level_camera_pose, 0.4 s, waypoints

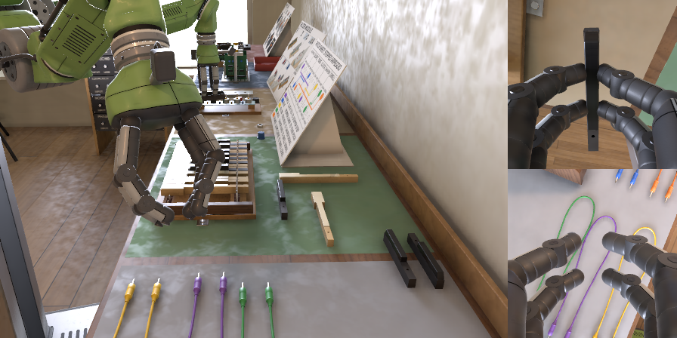R -78 225 394, 23 85 -48, -90 0 -44, 17, tips 19 -16 147, 18 16 146, -18 16 146, -18 -16 147. L -145 372 1404, 0 100 1, 25 1 -97, 4, tips 19 9 146, 18 -11 146, -18 -9 146, -18 11 145. Base. Camera 486, 0 42 91, 100 0 0
R481556349523585452410500456017t500500500i500500500m500500500r500500500 L464593601500600501525501403004t500500500i500500500m500500500r500500500 B500500500

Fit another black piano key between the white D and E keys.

R481556349523585453410500456017 L466592578500600501572500431000t500471482i500541470m500541469r500461473
